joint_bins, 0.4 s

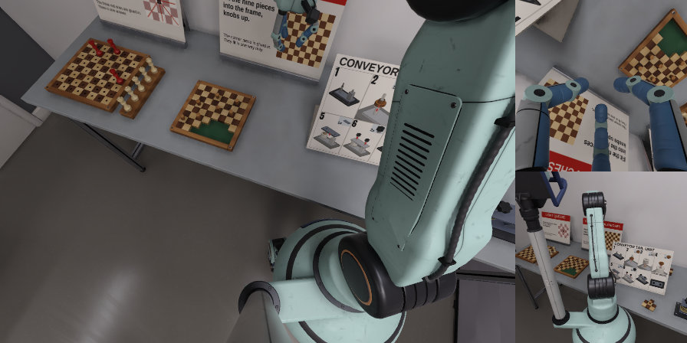R joints -9 24 83 -1 69 -63, 531 80 293, 0 -1 -100, 30 95 0, 37, tips 0 -26 146, 23 13 147, -23 13 146. Torso joints 320. Base. Head -5 69. Camera 24 205 695, 36 -3 -93, -9 -100 0

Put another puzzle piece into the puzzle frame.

163 118 127 131 138 84 65 128 128 128 128 128 128 128 128 128 128 128 128 128 128 128
